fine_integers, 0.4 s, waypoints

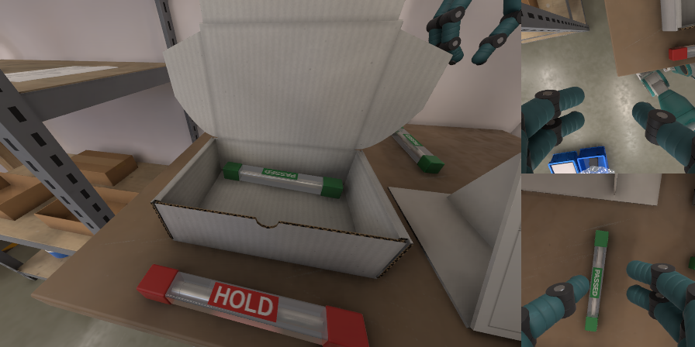R 455 -386 189, -24 3 -97, 20 98 -2, 30, tips 0 -24 145, 12 23 147, -12 23 147. L 340 203 232, 0 0 -100, -57 -82 0, 39, tips 0 29 146, 12 -27 147, -12 -27 147. Base. Head -10 37. Camera 191 -16 204, 78 -14 -61, -18 -98 0
45511,-38601,18937,-3004,-28811,-69,3036,0,-2438,14536,1151,2312,14655,-1152,2303,14688,33987,20313,23183,-29964,9422,-43,3929,0,2893,14554,1152,-2745,14658,-1152,-2746,14658,0,0,0,-1797,6531

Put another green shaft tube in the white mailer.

47569,-41799,8240,-5307,-27136,-1014,2986,0,-2410,14538,1151,2322,14649,-1152,2313,14683,33990,20302,23136,-29971,9426,-19,3971,0,2935,14578,1151,-2780,14666,-1151,-2780,14666,1,13,-1,-1823,6516
